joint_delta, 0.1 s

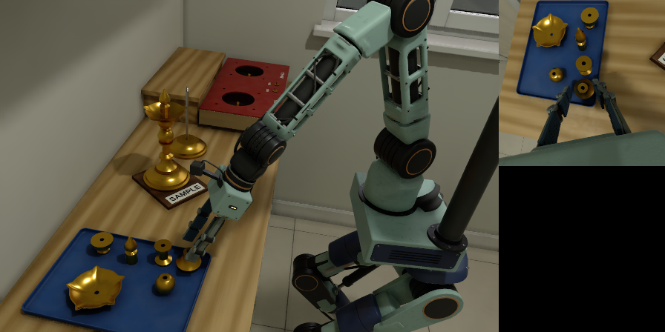R joints -27 17 3 122 -29 16 41, 497 227 70, 45 12 -89, 26 -97 0, 50. Torso joints 230. Base. Camera 390 887 739, 0 -82 -57, -99 -6 9

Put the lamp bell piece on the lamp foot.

R507505505490506504492516 B500500500
